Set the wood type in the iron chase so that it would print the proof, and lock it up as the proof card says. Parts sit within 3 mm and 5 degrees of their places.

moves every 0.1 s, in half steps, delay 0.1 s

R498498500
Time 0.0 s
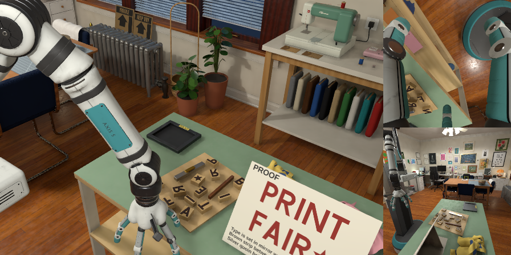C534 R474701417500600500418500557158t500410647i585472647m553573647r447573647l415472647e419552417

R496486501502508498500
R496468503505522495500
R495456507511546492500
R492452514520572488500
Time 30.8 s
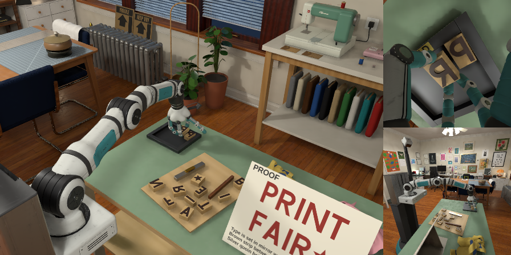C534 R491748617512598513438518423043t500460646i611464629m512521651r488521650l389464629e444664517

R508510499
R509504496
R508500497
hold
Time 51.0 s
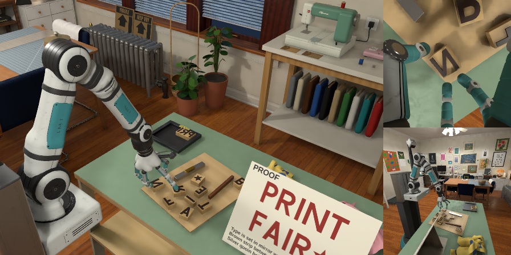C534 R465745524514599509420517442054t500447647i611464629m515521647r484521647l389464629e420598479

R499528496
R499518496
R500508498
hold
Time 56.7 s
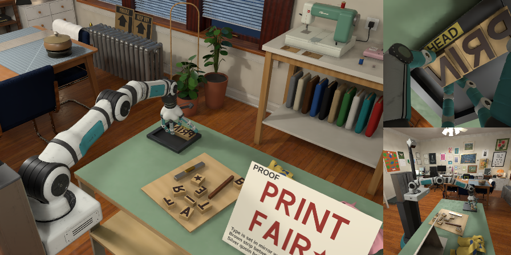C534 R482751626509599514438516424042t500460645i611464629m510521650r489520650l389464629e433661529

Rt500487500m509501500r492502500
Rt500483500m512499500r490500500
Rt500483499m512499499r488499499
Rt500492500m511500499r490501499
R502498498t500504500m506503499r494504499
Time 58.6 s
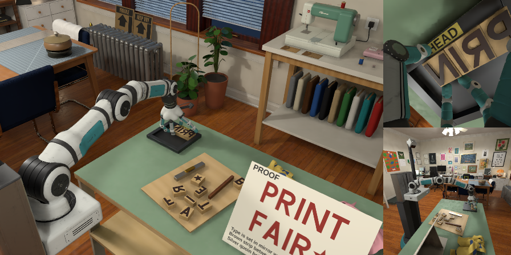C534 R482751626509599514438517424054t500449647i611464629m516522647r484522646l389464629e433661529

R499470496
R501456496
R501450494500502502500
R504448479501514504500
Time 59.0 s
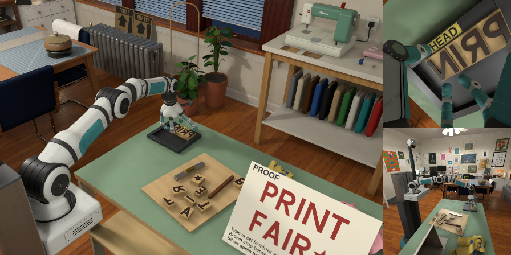C534 R482745626509599514438517424054t500449647i611464629m516522647r484522646l389464629e433656528

R510452457501528506500
R521458427501552508500
R527464402500572512500
R532478388501584514500
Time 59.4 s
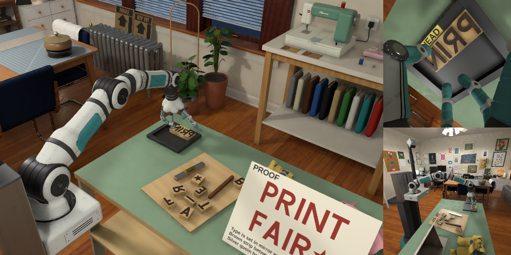C534 R485736615508599512417513446054t500449647i611464629m516522647r484522646l389464629e434639520

R534494386499588516500
R535500382497590515500
R536496377496592513500
R536494375496592511500
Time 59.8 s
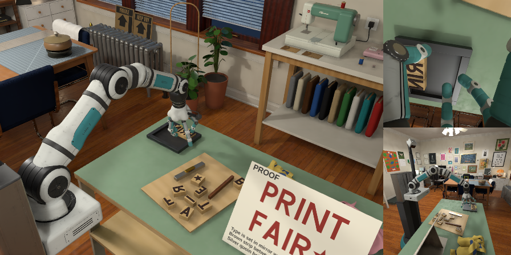C534 R493734590504600508401503510054t500449647i611464629m516522647r484522646l389464629e437625508

R536496377496590511500
R535498380494590511500
R535498380492592510500
R534498378491592508500
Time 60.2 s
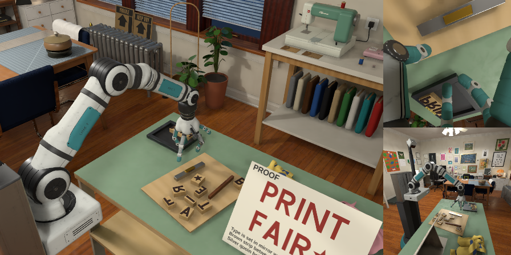C534 R501734563500600504430497571054t500449647i611464629m516522647r484522646l389464629e441617496

R534498374491590506500
R536498373491590506500
R536498377489592504500
R537500379489592504500
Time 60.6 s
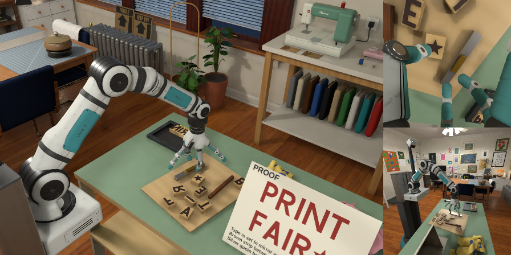C534 R509733536496600499492501600054t500449647i611464629m516522647r484522646l389464629e444613485

R537502379488590502500
R537500379486590501500
R536500384486590501500
R526500408488570500500
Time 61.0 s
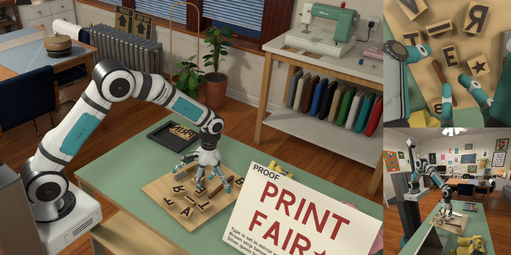C534 R517734510492599494558509581054t500449647i611464629m516522647r484522646l389464629e449612475

R515500440492544499500
R505498473494522499500
hold
R498498500
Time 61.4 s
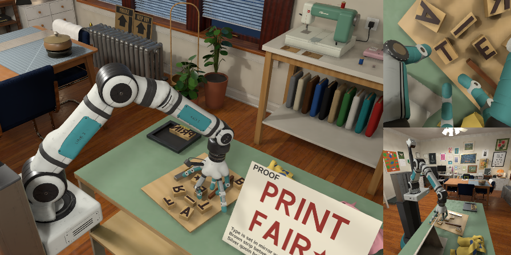C534 R520734498490599492579513559054t500449647i611464629m516522647r484522646l389464629e450612473

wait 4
R498498500
hold
R498498500
hold
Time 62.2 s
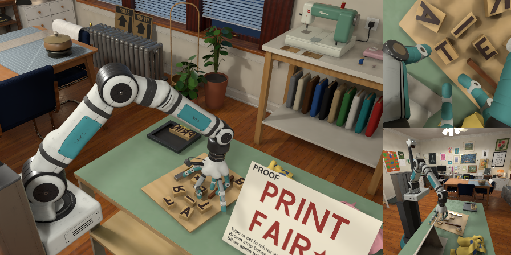C534 R520734499490599491579513560054t500449647i611464629m516522647r484522646l389464629e450612473

hold
Rt500487500m496495501r504495501
hold
Rm496495500r504495500
Rm496494500r504495500
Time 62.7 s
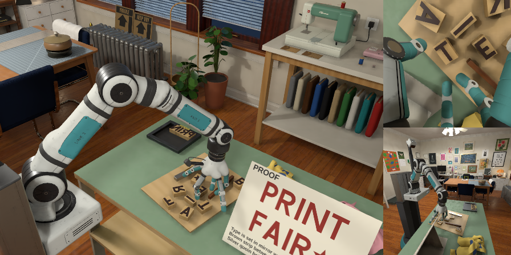C534 R520734499490599491579513560054t500437647i611464629m512518648r487517647l389464629e450612473

Rm496494499r504494499
hold
hold
hold
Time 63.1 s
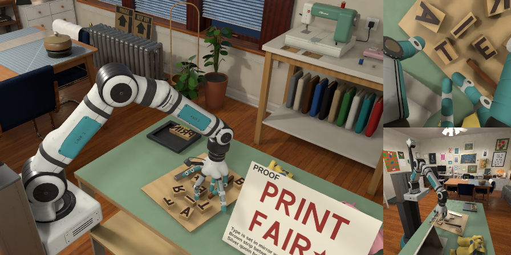C534 R520734499490599491579513560046t500437647i611464629m509512647r491512647l389464629e450612473

hold
R498518500
R498536502
R498542502
R500540500502500500500
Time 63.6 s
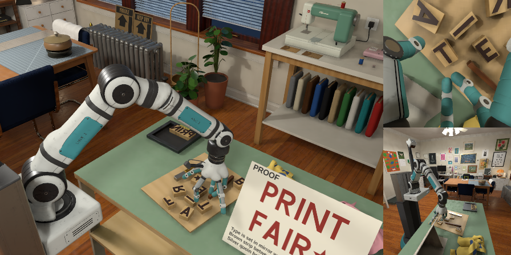C534 R520739499490599491579514560046t500437647i611464629m508512647r491511646l389464629e453615474

R500542498
R500542498
R498532500
R498520500
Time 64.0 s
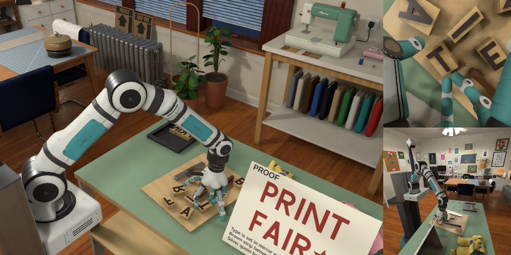C534 R520749499489599492579513560046t500437647i611464629m508512647r491511646l389464629e456619476

hold
R498502498
hold
hold
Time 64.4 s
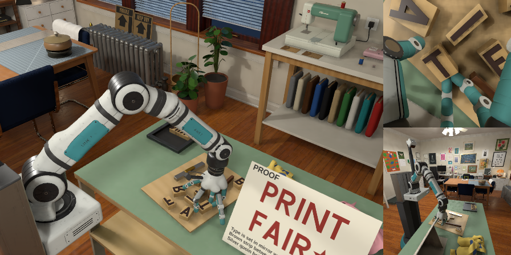C534 R520751499490599492579513560046t500437647i611464629m508512647r491511646l389464629e457620476

Rt500512500m499498500r502498500
Rt500519500
hold
Rt500512500
Rt500515498m498497499r501497499
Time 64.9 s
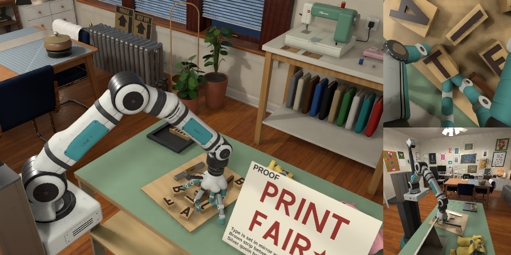C534 R520751499490599492579513560037t500449647i611464629m508512648r493512647l389464629e457620476

Rt500520496m498494497r501495498
Rt500523494m497492496r501492497
R500500500t500525492m497488494r502489495
Rt500525492m497485493r502486494
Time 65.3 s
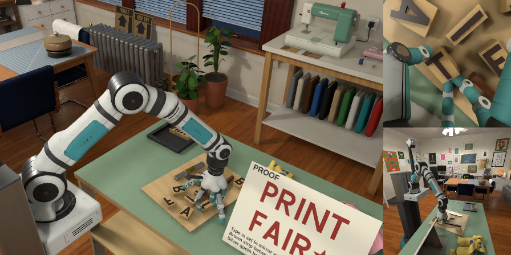C534 R520750499490599492579513560036t500453647i611464629m507514648r492514648l389464629e457620476

Rt500525492m498484493r501484493
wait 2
R498486500
R498472500
R498458500
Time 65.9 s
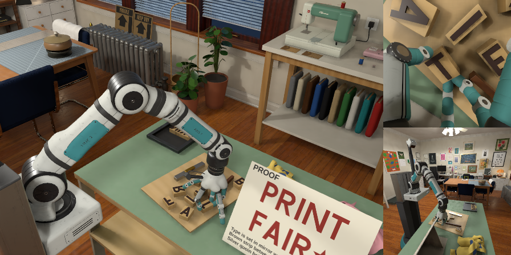C534 R520749500490599492579513560036t500453647i611464629m507514648r492514648l389464629e456618476

R498452502500498500500
R493458518502488500500
R485470537504472501500
R471484574508444501500
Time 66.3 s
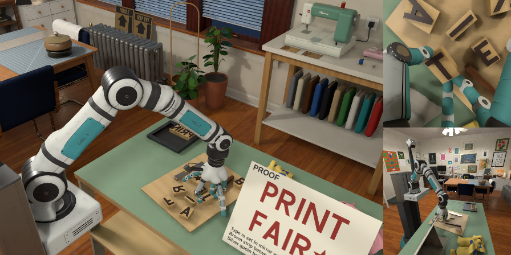C534 R519740503490599493575512565036t500453647i611464629m507514648r492514648l389464629e451614476

R461494609512420500500
R454496624512410500500
R450496625512408500500
R451494623512408498500
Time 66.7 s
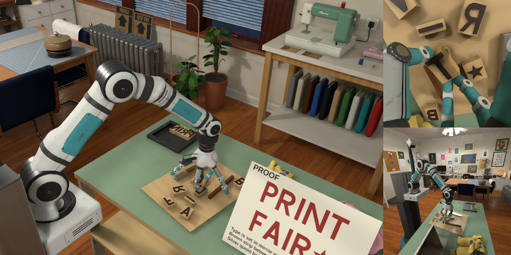C534 R511739526494600495525506597036t500453647i611464629m507514648r492514648l389464629e446614486

R453494622511410496500
R453498622511410496500
R455500622511408494500
R455498622509408492500
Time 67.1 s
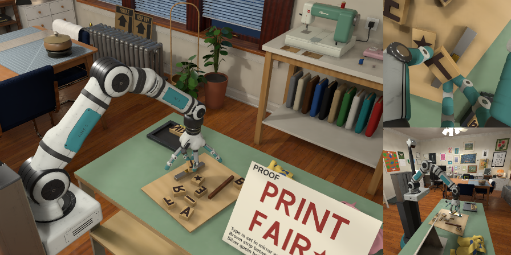C534 R500738554498600500457499590036t500453647i611464629m507514648r492514648l389464629e441618497

R455498622507408493500
R457498622506408491500
R457498622506410491500
R457498622504410489500
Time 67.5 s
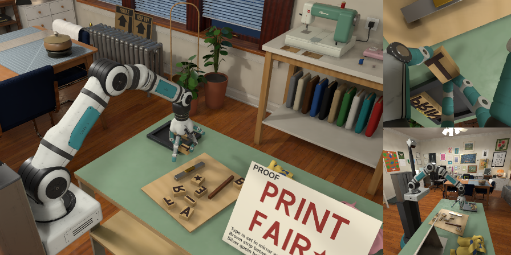C534 R490738581502600505409500541036t500453647i611464629m507514648r492514648l389464629e436625509

R455502620504408487500
R453504619504408487500
R455506618503410485500
R456514616501414486500
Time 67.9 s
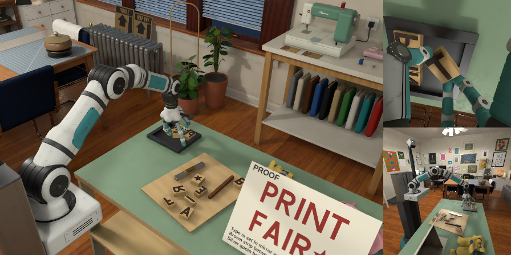C534 R480739608506599509404509473036t500453647i611464629m507514648r492514648l389464629e431638521

R457522610499418486500
R467520583500436488500
R482512554502458491500
R495502525503478495500
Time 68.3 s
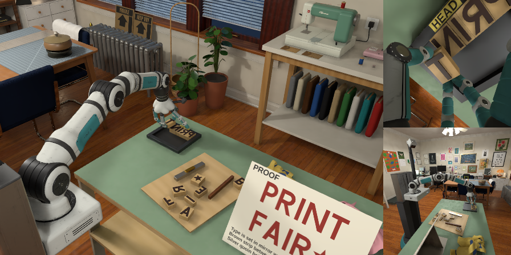C534 R471744630510599513434516427036t500453647i611464629m507514648r492514648l389464629e427657530

hold
R502498498
hold
hold
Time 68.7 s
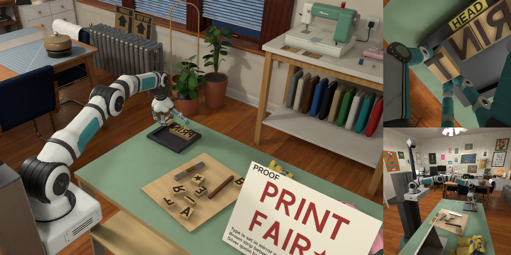C534 R471744632510598514438518423036t500453647i611464629m507514648r492514648l389464629e427658531

R501502494
R501506492
R501510494
R499512496
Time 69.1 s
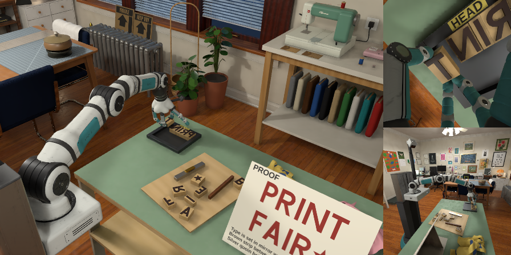C534 R471745632510598514438518423036t500453647i611464629m507514648r492514648l389464629e427658531

R503508493
R508502490
R508502490
R503508493
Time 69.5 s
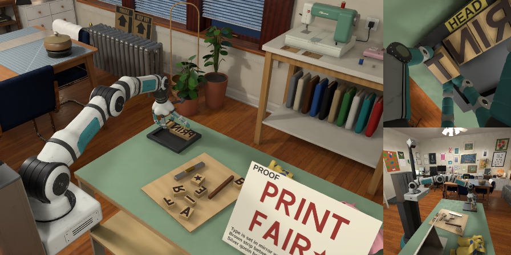C534 R472747631510598514438518423036t500453647i611464629m507514648r492514648l389464629e428658530

R502512498
R502514502
R503512504
R503508504
